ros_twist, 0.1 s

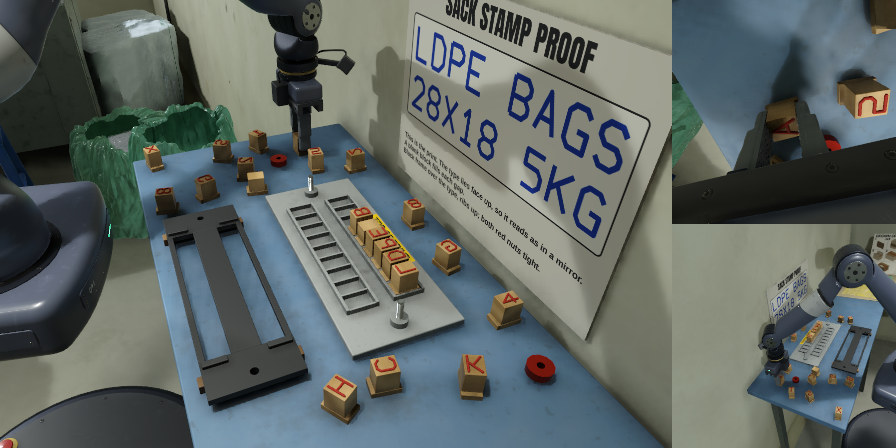R 481 313 26, 0 0 -100, 22 -98 0, 25. Camera 387 -552 460, 15 80 -59, 98 -18 -1

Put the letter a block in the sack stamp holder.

twist: {linear: {x: 0.001, y: -0.002, z: 0.031}, angular: {x: 0.00, y: 0.00, z: 0.00}}
gripper: {position: 0.013}
